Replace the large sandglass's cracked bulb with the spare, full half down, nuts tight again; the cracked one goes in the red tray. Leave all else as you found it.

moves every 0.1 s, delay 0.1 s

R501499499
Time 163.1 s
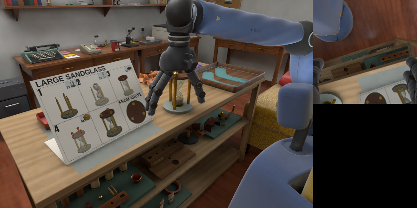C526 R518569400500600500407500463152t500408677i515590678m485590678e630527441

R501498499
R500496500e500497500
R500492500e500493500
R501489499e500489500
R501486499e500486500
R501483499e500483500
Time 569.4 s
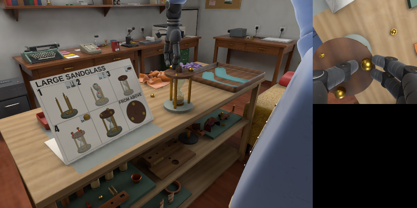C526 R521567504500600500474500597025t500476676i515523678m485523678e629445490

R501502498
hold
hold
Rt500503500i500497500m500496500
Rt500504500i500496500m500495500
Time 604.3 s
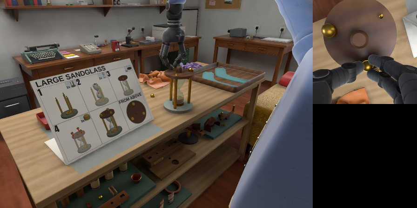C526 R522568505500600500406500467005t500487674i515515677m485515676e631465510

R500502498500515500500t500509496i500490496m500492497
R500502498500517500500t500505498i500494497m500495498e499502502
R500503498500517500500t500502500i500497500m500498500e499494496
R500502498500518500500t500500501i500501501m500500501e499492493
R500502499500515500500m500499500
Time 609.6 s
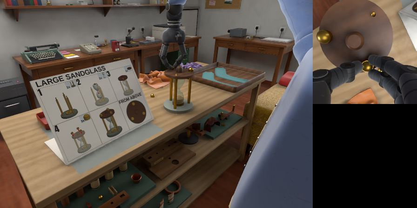C526 R522568504500600500401500484009t500485674i515515676m485518677e631462508

Rt500518492i500486494m500477490
Ri500487494m500483493
Rt500512496i500491497m500488496
R500501500t500504498i500497499m500496499
R500500500t500500499i500501500m500501500
Rt500498500i500502500m500501500
Rt500498500i500504500m500502500
R500501500
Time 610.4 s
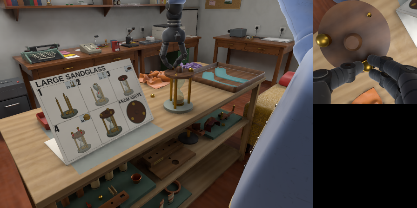C526 R522568504500600500401500488009t500486673i515514676m485519678e631462508

R500502499m500501499
Rt500499500m500501499
Ri500504502
Rt500498500
Ri500505502
Rt500492503i500504503m500503501
Ri500502503
Rt500494503
Ri500503502
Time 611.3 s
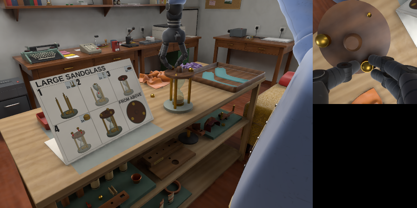C526 R522568504500600500401500488020t500477676i515515677m485523678e631463508

Rt500510497i500495499m500492498
Rt500523490i500486494m500482494
R500500500t500530485i500479491m500476491
Rt500525487i500480491
R500501500t500521490i500483493
R500503500t500515493i500487495m500483493
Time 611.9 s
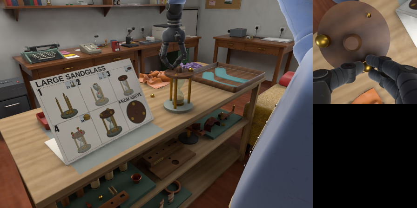C526 R522568504500600500401500488004t500488672i515510675m485517676e631463508

Rt500512496i500490497m500486495
Rt500509497i500493498m500489496
Rt500506499i500496499m500492498
Rt500502500i500499500m500495499
R500504500501501500500t500499501i500502501m500498500
R500504500501505500500t500497502i500504502m500499500
R500505500500510500500
R500505500500512500500t500498501e499504504
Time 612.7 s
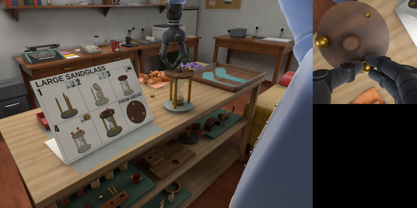C526 R522567504500600500400500491006t500485674i515510675m485518677e631463508

R501504500500513499500i500505502
R501504500500513499500i500506503
R501504500500512500500t500501500i500507503
R501504501500508500500
Rm500497499
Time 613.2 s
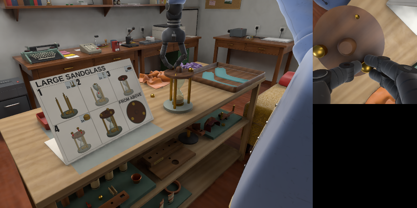C526 R522568504500600500401500513009t500483675i515508675m485519677e631464509

Ri500509504
Rt500501499m500496499
R501503500i500507503m500497499
R501501500t500501500i500502501m500499500
R501499500t500499500i500501500m500501500
R501498500t500498500i500502500m500502500
R501497500t500496500i500504500m500504500
R501497499
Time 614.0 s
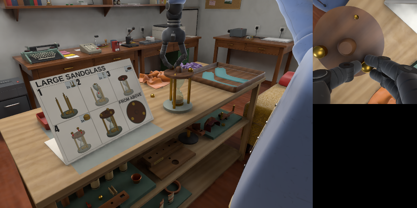C526 R522567504500600499401500516010t500482675i515509674m485521677e631464510

R501497499501498500500i500504501
R500496500501487500500t500499500i500504501m500499500e500496496
R500496500501474500500m500497500
R500497500500468500500e500494495
R500498500500467500500t500499500i500505501
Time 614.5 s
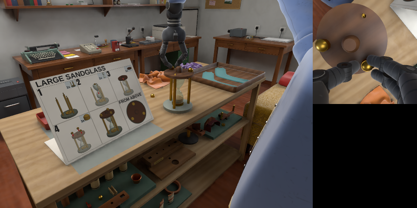C526 R522567504500600500400500497017t500479676i515513675m485522677e632462508

R499498500500468500500t500498501i500506502m500501501
R499499499500468500500t500498501i500507502e499495495
R500499499501467500500t500498501i500505502
R500499498501469500500i500504501m500501500
R500500498500481500500t500499500m500501500
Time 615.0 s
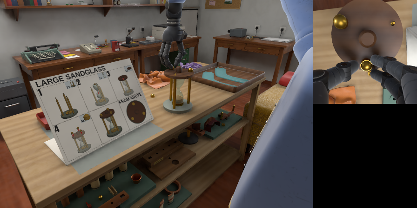C526 R522567505500600500420500440022t500477676i515520677m485522678e631459505

R500502499
R500503499
R500502498
R500501498
hold
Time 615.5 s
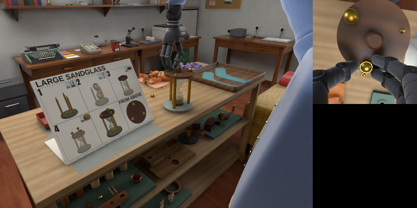C526 R522568505500600500431500427025t500476676i515523678m485523678e631459505

R500500499
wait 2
R499500500
R499499501
Rt500499501
hold
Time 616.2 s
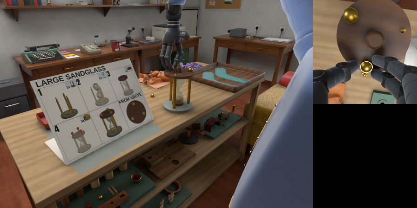C526 R522568505500600500431500427024t500476676i515523678m485523678e631459505

R500499499
hold
Rt500504500i500497500m500496500
Rt500505500i500496500
Rt500505500m500496500
Rt500505500i500496500m500500501
Rt500503498i500498499m500498499
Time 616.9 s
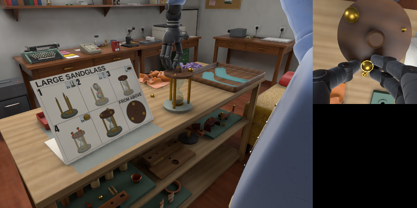C526 R522568506500600500431500427018t500480677i515520678m485520678e631459505

Rt500513494i500491496m500489496
Rt500520490i500484494m500483493
Rt500523489i500482493m500481493
Rt500526486i500479491m500480491
Rt500526487
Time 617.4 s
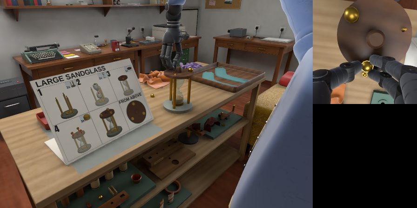C526 R522568506500600500431500428011t500484675i515518677m485517677e631459505

hold
Rt500526487i500478491m500480492
R500499498500505500500t500527486m500479491e500501501
R500500498500511500500
R500500498500514500500
R500500499500514500500
R500500499500514500500
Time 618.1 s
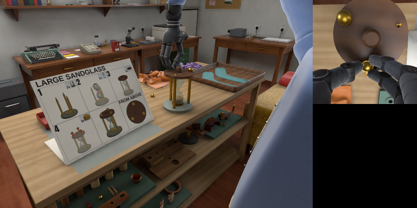C526 R522568505500600500420500440009t500485674i515516677m485516677e631460505

R499500498500513500500e500503503
R499501499500508500500t500523488m500479491
Rt500520491i500483493m500482493
Rt500516493i500486494m500485494
Rt500513495i500489496m500488496
Rt500509496i500493497m500492497
R500500499t500503499i500498499m500497499
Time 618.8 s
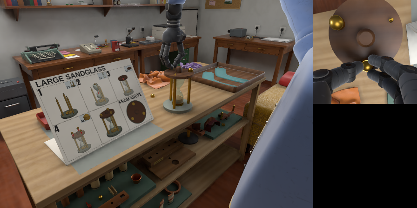C526 R522568505500600500413500452008t500485675i515515676m485516677e631460506

R500498499t500500499i500501500m500501500
Rt500499500i500502500m500502500
R500497498t500497500i500503500m500503500
R500495498t500497500i500504500m500503500
R500494499
Rt500496500i500503500m500502500
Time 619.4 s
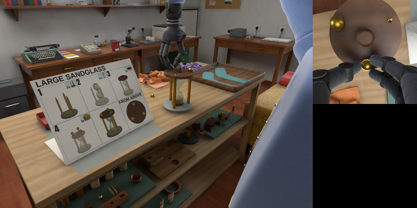C526 R522567505500600500412500452015t500482675i515519677m485520677e631460506

Rt500495501i500503501m500503500
R500499498m500503501
Rt500497501i500502501
Rt500498501
hold
R500493499500498500500
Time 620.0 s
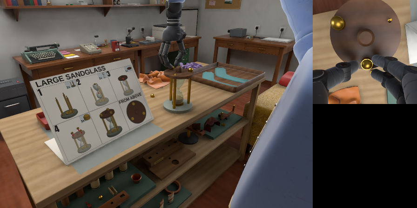C526 R522566505500600500412500452024t500476676i515522678m485523678e631459505

R500484499500493500500
R503480498501484500500t500499500
R508484497501473500500e509489489
R515489496500466500500
R520493495500463500500
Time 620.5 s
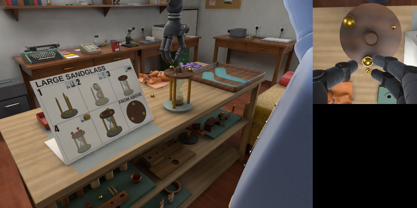C526 R523560505500600500426500433026t500475676i515523678m485523678e634456502

R522496494500463500500e522494494
R522498492500463500500e521501500
R521498489500463500500e520509508
R521500487500463499500
R519501486500463499500
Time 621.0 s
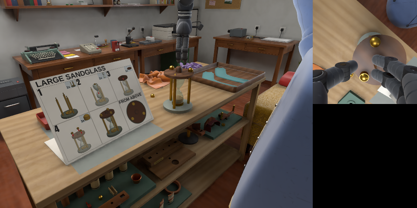C526 R535558502499600500486500401026t500475676i515523678m485523678e645455501

R517503485500463500500
R513506487500466500500
R507508492500471500500e505513512
R502510496500478499500
R501513499500486499500
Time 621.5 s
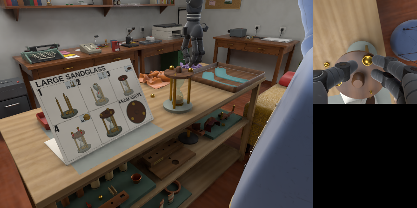C526 R543561496499600500548501412026t500475676i515523678m485523678e652457502

R500510498500493500500
hold
hold
R500498499500500500500
hold
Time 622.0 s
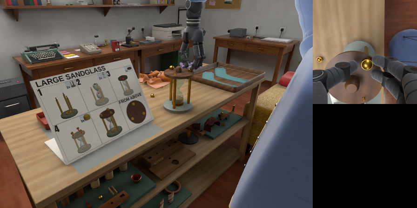C526 R543566496500600500560500420026t500475676i515523678m485523678e652459504

hold
R500501498
R500503497
R500504497
R499503498
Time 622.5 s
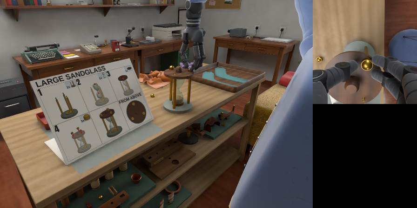C526 R543566496500600500560500420026t500475676i515523678m485523678e651460505

R499502498
R500502498
hold
hold
R500499499
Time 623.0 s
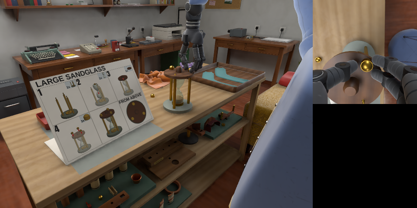C526 R543568496500600500560500420026t500475676i515523678m485523678e651460505

hold
Rt500503500i500497500m500496500
R500499499t500510500i500496500m500495500
Rm500495500
Rt500504500i500496500m500495500
Rt500504498i500496499m500495498
Rt500515492i500487495m500486494
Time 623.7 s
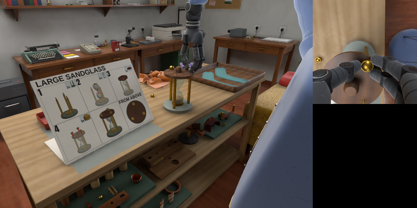C526 R543568496500600500560500420016t500481677i515520678m485520679e651460506

Rt500526487i500480492m500479491
R500499499t500527486i500479491m500478491
R500499499500501500500t500527486i500478491m500477490
R501499499500507500500t500527486
R501499499500514500500m500477490
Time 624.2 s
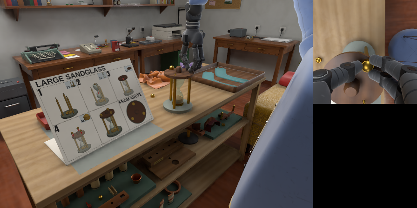C526 R543568496500600500558500419011t500484675i515517677m485518677e651461506

R501500499500517500500
R500500499500517500500
R500500499500517500500e499502502
R500501499500516499500
R499501498500510499500t500522489i500480491
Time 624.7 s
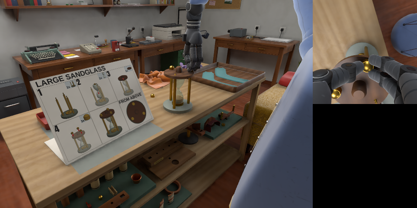C526 R543568496499600500531500405007t500487674i515516677m485517677e652462507

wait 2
R499500498t500517492i500485493m500483493
R500498498t500506498i500495498m500494498
R500497498t500499500i500501500m500501500
R500497498t500498500i500502500m500502500
R500495498t500497500i500503500m500503500
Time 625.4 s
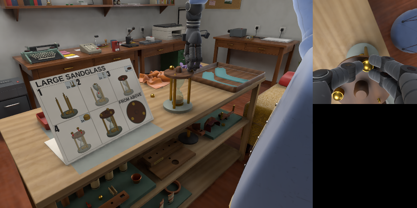C526 R543568496500600500526500403010t500485674i515517677m485518678e651462507

R500493498i500503500m500503500
R499494498t500497500i500503500
Rt500495501i500503500m500502500
R500498499t500494501i500503500
Rt500495502i500502501
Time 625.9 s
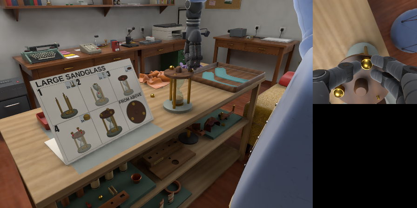C526 R543566496500600500526500403018t500481675i515521677m485522678e651461506

Ri500502501m500501500
Rt500498501
R499494499
R499485500501498500500t500499500
R494478505501491500500
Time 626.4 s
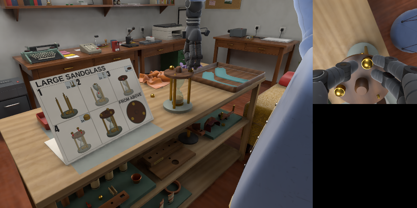C526 R543564496500600500526500403025t500476676i515523678m485523678e651461506

R486475513500480500500e491488489
R477478521500471500500
R471485524500466500500
R468493525501464500500e469491493
R467497525501464501500
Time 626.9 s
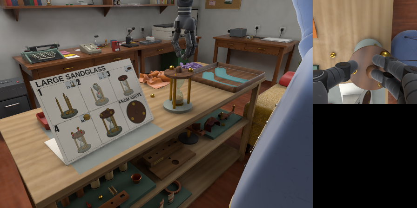C526 R532554506500600499566499425026t500475676i515523678m485523678e644455501

R467502525501465501500
R467509526501466501500
R467514526501467501500e464511508
R468517524501468501500
R469521520501467501500e466514509
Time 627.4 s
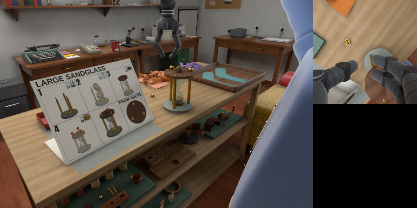C526 R514559521500600499598500480026t500475676i515523678m485523678e625454499

R471525514501466501500e469521515
R475532508501467501500e473526518
R478538504501469501500e478531522
R482540500501473501500
R486542498501477501500e484531522
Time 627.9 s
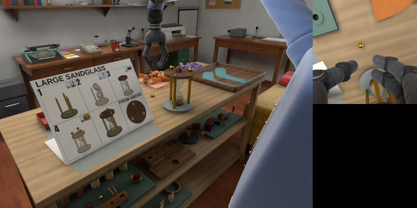C526 R500575527500600499592500538026t500475676i515523678m485523678e609464506

R490543497501481501500e488534524
R495544498500485501500
R497540498500489501500e493530519
R498534498500493501500e496533521
R499530498500495500500
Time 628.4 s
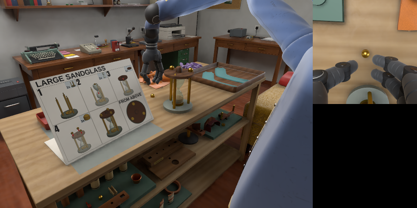C526 R496598527500600499577500563026t500475676i515523678m485523678e602479515

R500524499
R501518498501499500500
R501513498501499501500
R501508499
hold
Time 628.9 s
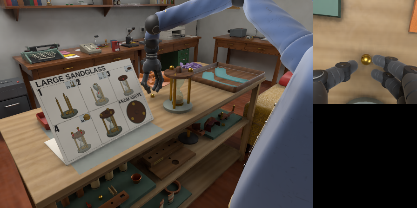C526 R496609527500600500575500567026t500475676i515523678m485523678e601487520

hold
hold
R499503499
R498508499
R499511499
R499509499
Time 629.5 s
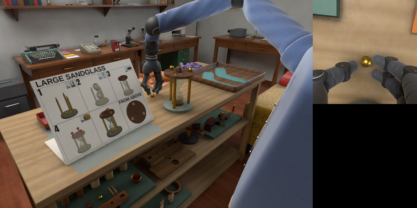C526 R496612527500600500575500567026t500475676i515523678m485523678e600489521

R500506499
R500504498
R500502498
R500501499
R500500499
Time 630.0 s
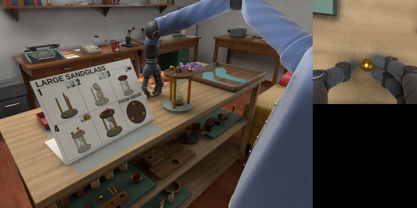C526 R495616527500600500575500567026t500475676i515523678m485523678e599491522

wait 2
Rt500504500i500495500m500496500
hold
Rt500505500
Rt500505500i500495500m500496500
Ri500495500m500496500
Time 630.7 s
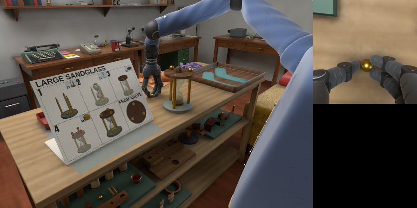C526 R495616527500600500575500567018t500479676i515519678m485520678e599492522

Rt500505500i500495500m500496500
Rt500501500i500499500m500501500
Rt500505498i500497499m500497499
Rt500510496i500493497m500493497
Rt500513495i500491496m500491497
hold
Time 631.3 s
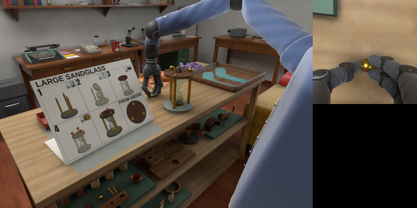C526 R495616527500600500575500567013t500482676i515516678m485517678e599492522

R500499499i500491496m500491497
R500498499i500491497
R500495499
R500493499
R500490499
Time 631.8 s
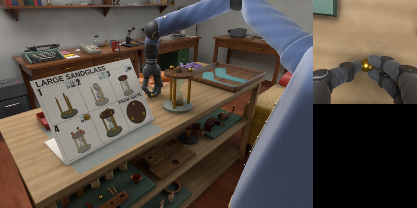C526 R495616527500600500575500567011t500482676i515515678m485516677e599491522

R501489499
R501490498
R500494498
hold
hold
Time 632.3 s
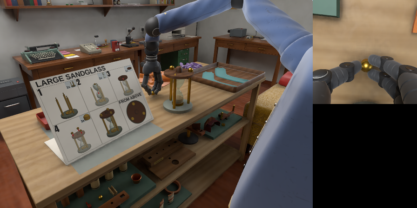C526 R495612527500600500575500567011t500482676i515515678m485516677e600489521

hold
R501489499500498500500
R501479499500496500500
R501467498500494500500
R502460497500491500500
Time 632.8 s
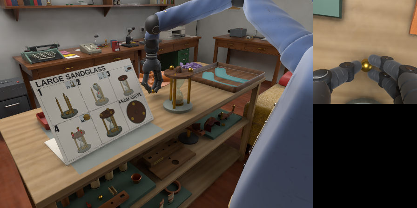C526 R496608527500600500573500569011t500482676i515515678m485516677e601487521

R504456497500490500500
R505456497500489499500e506476485
R505457495500488499500
R505457493500488499500
R506457491500488500500
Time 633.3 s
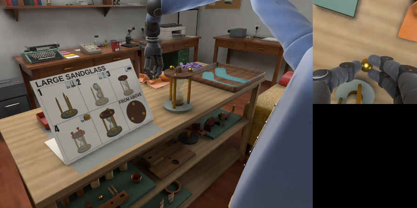C526 R498586526500600500558500581011t500482676i515515678m485516677e606475514

R507457490500487500500
R510459485500484499500
R511463479500482499500e510476482
R513469474500481499500
R516473471500481499500
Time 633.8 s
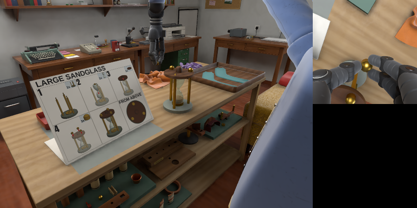C526 R502565519500600500534500594011t500482676i515515678m485516677e612462505

R517479468500481500500
R518485465499480500500
R519492462499478499500
R519496460500477499500e518491493
R520500459500477500500
